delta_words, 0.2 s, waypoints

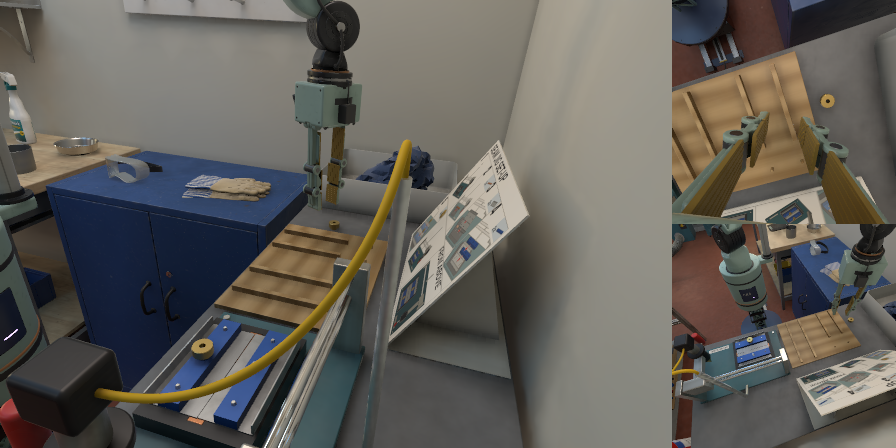R -9 326 816, -1 100 -2, 66 2 75, 46. Camera 439, 2 44 90, 100 -5 0

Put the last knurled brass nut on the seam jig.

R right 20 down 8 away 56 tipaway 1 ccw 14
